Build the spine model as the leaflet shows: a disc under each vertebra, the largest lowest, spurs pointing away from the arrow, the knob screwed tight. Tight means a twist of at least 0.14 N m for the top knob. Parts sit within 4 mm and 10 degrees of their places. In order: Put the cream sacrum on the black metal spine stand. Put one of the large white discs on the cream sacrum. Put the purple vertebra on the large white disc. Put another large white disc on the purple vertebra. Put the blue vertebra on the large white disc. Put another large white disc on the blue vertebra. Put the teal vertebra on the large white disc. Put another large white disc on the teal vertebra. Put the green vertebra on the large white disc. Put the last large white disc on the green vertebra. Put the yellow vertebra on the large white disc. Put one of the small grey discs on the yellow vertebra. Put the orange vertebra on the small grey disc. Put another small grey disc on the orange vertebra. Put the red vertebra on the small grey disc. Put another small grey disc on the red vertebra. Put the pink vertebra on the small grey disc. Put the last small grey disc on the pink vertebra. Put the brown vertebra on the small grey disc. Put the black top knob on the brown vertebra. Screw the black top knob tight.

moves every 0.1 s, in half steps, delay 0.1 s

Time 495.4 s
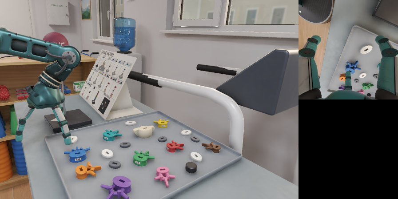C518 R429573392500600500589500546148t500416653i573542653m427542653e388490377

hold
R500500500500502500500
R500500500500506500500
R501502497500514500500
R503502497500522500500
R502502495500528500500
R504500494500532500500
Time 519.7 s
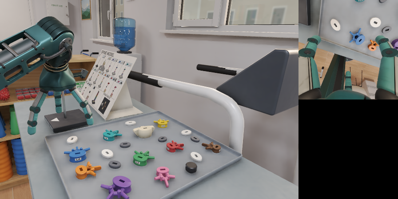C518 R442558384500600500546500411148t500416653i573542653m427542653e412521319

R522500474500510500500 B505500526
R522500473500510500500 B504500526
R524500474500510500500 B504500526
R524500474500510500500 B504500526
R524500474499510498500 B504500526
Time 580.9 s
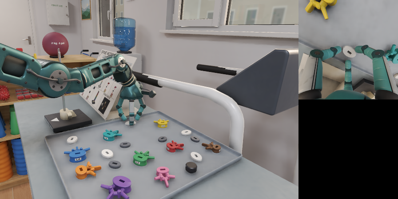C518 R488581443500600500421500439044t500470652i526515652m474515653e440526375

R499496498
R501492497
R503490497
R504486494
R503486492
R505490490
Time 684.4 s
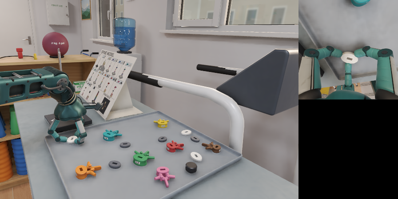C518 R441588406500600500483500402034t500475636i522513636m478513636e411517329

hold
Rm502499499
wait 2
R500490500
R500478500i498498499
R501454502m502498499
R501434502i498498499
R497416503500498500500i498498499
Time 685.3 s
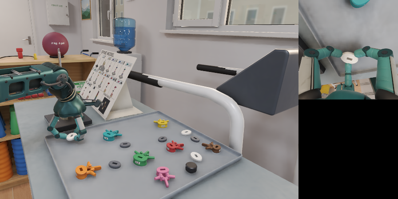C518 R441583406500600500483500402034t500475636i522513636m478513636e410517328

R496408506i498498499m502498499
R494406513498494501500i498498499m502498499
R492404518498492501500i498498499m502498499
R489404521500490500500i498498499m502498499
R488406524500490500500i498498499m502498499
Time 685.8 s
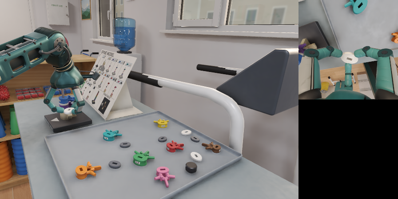C518 R440559408500600501486501401034t500475636i522513636m478513636e411517331

R487406527498488501500i498498499m502498499
R485408529498486501500i498498499m502498499
R484410532498484501500i498498499m502498499
R483408534500484500500i498498499m502498499
R480410538500480500500i498498499m502498499
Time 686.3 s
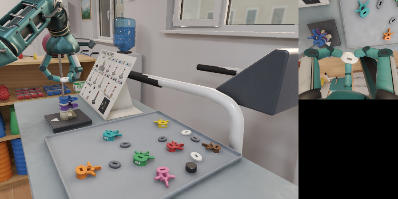C518 R436535415501600500498500400034t500475636i522513636m478513636e415512344

R477412541498476501500i498498499m502498499
R473420547499472503500i498498499m502498499
R467430555501468502500i498498499m502498499
R466452562500464500500i499498499m502498499
R464472567500464500500i499498499m501498499
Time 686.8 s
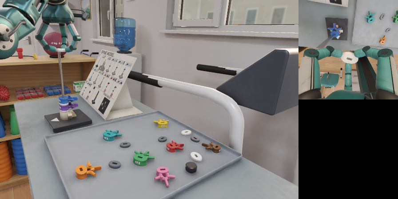C518 R429513427500600500521500402034t500475636i522513636m478513636e418500363

R464494567500470500500i499498499m501498499
R466508562501478502500i498498499m501498499
R476514543503488501500i498498499m501498499
R486514525i498498499m502497499
R495510510i499498499m501497499
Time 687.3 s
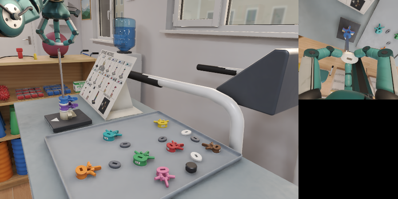C518 R420511443500600500544500410034t500475636i522513636m478513636e416490373

R499504503500500500500i499498499m501497499
Ri499498499m501498499
Ri499498499m501497499
Ri499498499m501497499
Ri499498499m501497499
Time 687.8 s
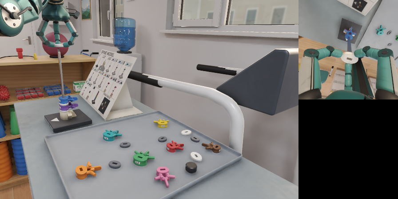C518 R420512444500600500544500410034t500475636i522513636m478513636e416490374

Ri499497499m501497499
Ri499497499m501497499
Ri499497499m501498499
Ri499497499m501498499
Ri499497499m501498499
R499502498500502500500i499497499m501497499
R499502496500504500500i499497499m501497499
R499504498i499497499m501497499
R499504498i499497499m501497499
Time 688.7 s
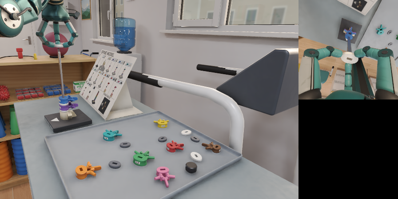C518 R420513444500600500543500410034t500475636i522513636m478513636e415491373

R500504500i499497499m501497499
R500504500i499497499m501497499
Ri499497499m501497499
R499504498i499497499m501497499
Ri499497499m501497499
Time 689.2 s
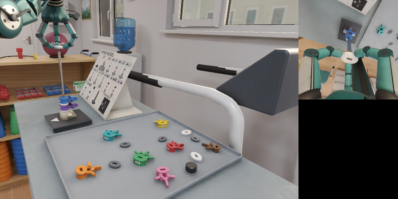C518 R420514444500600500543500410034t500475636i522513636m478513636e415491373

R500504500i499497499m501497499
R500504500i499497499m501498499
R500506500i499498500m501498500
R500506500i499498499m501498499
R500506500i499498499m501498499
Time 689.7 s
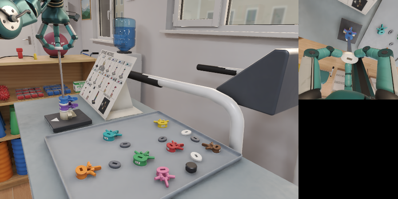C518 R420515444500600500543500410034t500475636i522513636m478513636e415492372

R500506500i499498499m501498500
R499506498i499498499m501498499
R499506498i499498499m501498499
R500504500i499497499m501497499
Ri499498499m501498499
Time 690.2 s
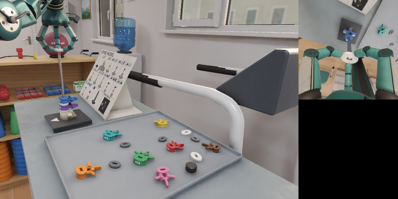C518 R420517444500600500543500410034t500475636i522513636m478513636e415492372

Ri499498499m501498499
Ri499498499m501498499
Ri499498500m501498500
Ri499498500m501498500
Ri499498499m501498499
Ri499498499m501498499
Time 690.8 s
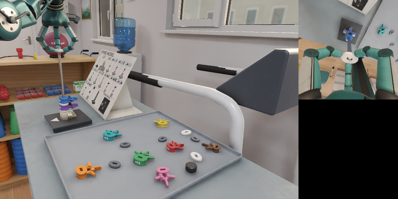C518 R420517444500600500543500410034t500475636i522513636m478513636e415492372

Ri499498499m501498499
R500502500i499498499m501498499
R499504498i499498499m501498499
R501506497i499498499m501498499
R502508499i499498500m501498500
R500510500i499497500m501498500
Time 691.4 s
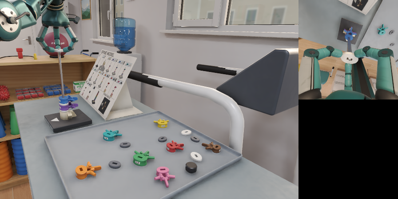C518 R420517444500600500543500410034t500475636i522513635m478513635e415493372

R500496500i499497499m501498499
Ri498497499m501497499
Ri498497499m501497499
Ri499497499m501497499
Ri499497499m501497499
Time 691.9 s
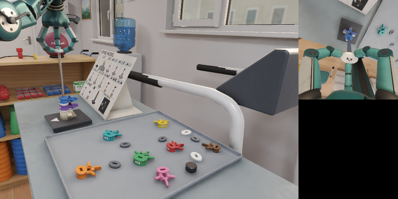C518 R420517444500600500543500410034t500475636i522513636m478513636e415493372

Ri499497499m501497499
Ri499497499m501497499
Ri499497499m501497499
R500500500500502500500i499497499m501497499
Ri499497499m501497499
R500502500i499497499m501497499
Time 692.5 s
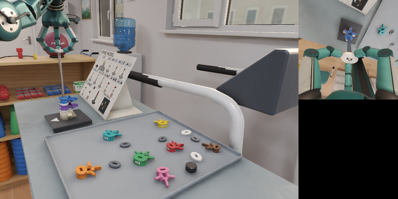C518 R420517444500600500542500409034t500475636i522513636m478513636e415493372

R500504500i499497499m501497499
R500504500i499497499m501497499
R500504500i499497499m501497499
R500504500i499497499m501497499
R500506500i499497499m501497499
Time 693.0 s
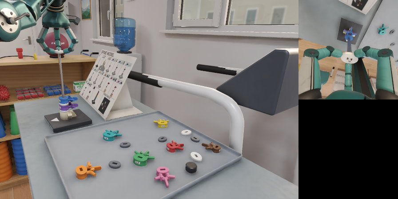C518 R420518444500600500542500409034t500475636i522513636m478513636e415493371

R500506500i499497499m501497499
R500508500i499497499m501497499
Ri499497499m501497499
Ri499497499m501497499
Ri499497499m501497499
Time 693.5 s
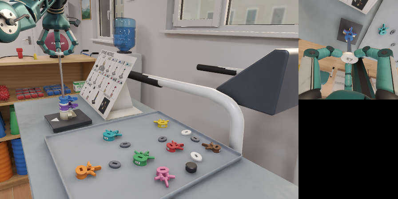C518 R420520444500600500542500409034t500475636i522513636m478513636e415493371

Ri499497499m501497499
Ri499497499m501497499
Ri499497499m501497499
Ri499497499m501497499
R500502500i499497499m501497499
R500506500i499497499m501497499
R500508500i499497499m501497499
R500508500i499497499m501497499
R500506500i499497499m501497499
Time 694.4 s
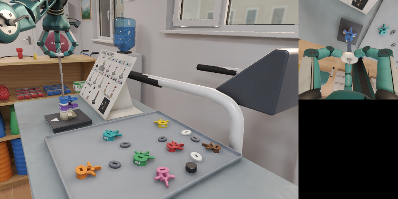C518 R420521444500600500542500409034t500475636i522513636m478513636e415494370

Ri499497499m501497499
Ri499497499m501497499
Ri499497499m501497499
Ri499497499m501497499
R498502501i499497499m501497499
R498506501i499497499m501497499
R500514500i499497499m501497499
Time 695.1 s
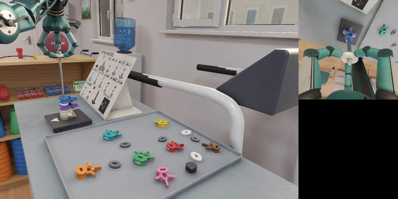C518 R420522444500600500542500409034t500475636i522513636m478513636e415494370

R500522500i499498499m501498500
R500526500i499498499m501498500
R500526500i499498499m501498499
R500528500i499498499m501498499
R500528500i499498499m501498499
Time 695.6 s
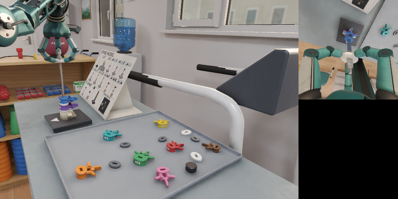C518 R420527444500600500542500409034t500475636i522513636m478513636e414496369

R498524501i499498499m501498499
R498516501i499498499m501498499
R498508501i499498499m501498499
R500504500i499498499m501498499
Ri499498499m501498499
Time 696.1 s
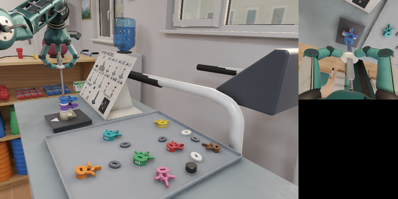C518 R420532444500600500542500409034t500475636i522513636m478513636e414497367

Ri499498499m501498499
Ri499498499m501498499
Rt500498502i501499502m499499502
Rt500488509i511505511m488506511
Rt500467517i530517518m469517518
Rt500450515i542524515m457524515
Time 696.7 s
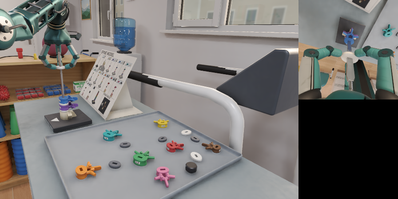C518 R420532444500600500542500409039t500472639i524514639m476514639e414497367

Rt500457507i539523506m461523506
Rt500473500
Rt500488498i512507498m489507498
hold
hold
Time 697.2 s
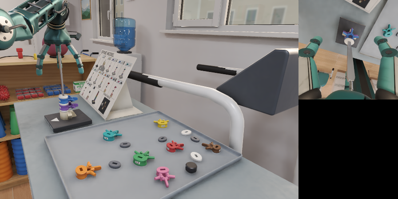C518 R420532444500600500542500409148t500418653i571541653m429541653e414497367

R508496499
R521492499
R544488496
R558486495
R544490496
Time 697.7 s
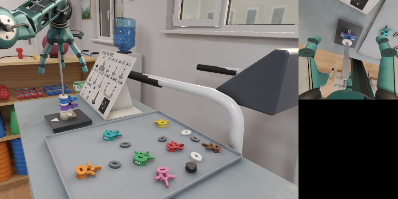C518 R424531443500600500542500409148t500415652i573542653m427542653e416496367

hold
hold
hold
hold
hold
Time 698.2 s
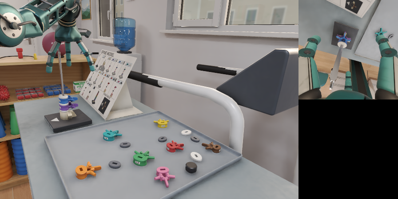C518 R429530443500600500542500409148t500415652i573542653m427542653e419495368

R542504493t500506500i495497500m505497500
R580510485500498500500t500512500i490494500m510494500
R590526472t500512500i490494500m510494500
R579544459500496500500t500509499i491495499m509495499
R563560451500494500500t500506500i491495500m509495500
